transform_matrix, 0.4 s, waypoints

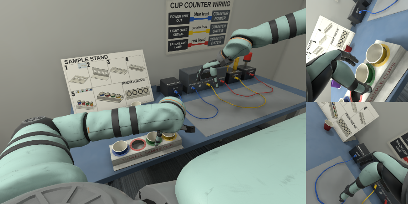R 540 -261 167, 0 0 -100, 97 26 0, 81, tips 12 -11 103, 18 89 104, 3 89 106. L 441 37 58, 13 18 -98, -97 21 -9, 66, tips 13 0 104, 18 -78 105, 3 -78 106. Base. Camera 53 185 444, 80 -31 -51, -38 -93 -4
right matrix: -0.258 0.966 0.002 0.540 0.966 0.258 0.001 -0.261 0.000 0.002 -1.000 0.167; gripper: 0.081; thumb: 0.012 -0.011 0.103; index: 0.018 0.089 0.104; middle: 0.003 0.089 0.106
left matrix: -0.192 -0.972 0.132 0.441 -0.961 0.214 0.177 0.037 -0.200 -0.093 -0.975 0.058; gripper: 0.066; thumb: 0.013 0.000 0.104; index: 0.018 -0.078 0.105; middle: 0.003 -0.078 0.106
base: 0.000 0.000 0.000

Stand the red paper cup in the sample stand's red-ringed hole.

right matrix: -0.258 0.966 0.002 0.540 0.966 0.258 0.001 -0.261 0.000 0.003 -1.000 0.167; thumb: 0.012 -0.010 0.104; index: 0.018 0.089 0.105
left matrix: -0.194 -0.973 0.123 0.449 -0.963 0.213 0.166 0.036 -0.188 -0.086 -0.978 0.081; thumb: 0.013 0.001 0.104; middle: 0.004 -0.078 0.106
